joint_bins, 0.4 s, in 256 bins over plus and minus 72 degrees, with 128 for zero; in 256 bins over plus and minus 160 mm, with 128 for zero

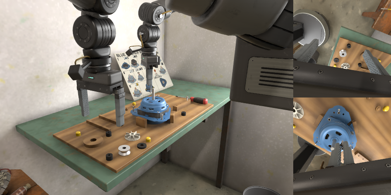R joints 105 18 -112 95 -72 12 -60, 541 -152 183, 0 0 -100, 73 -68 0, 8. L joints 112 41 -114 130 -72 7 86, 420 271 205, 0 0 -100, 100 1 0, 110. Torso joints 766. Base. Camera 39 647 430, 51 -80 -32, -84 -54 -1

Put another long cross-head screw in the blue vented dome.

124 112 125 111 133 130 127 12 128 128 128 128 128 128 129 255 128 128 128 128
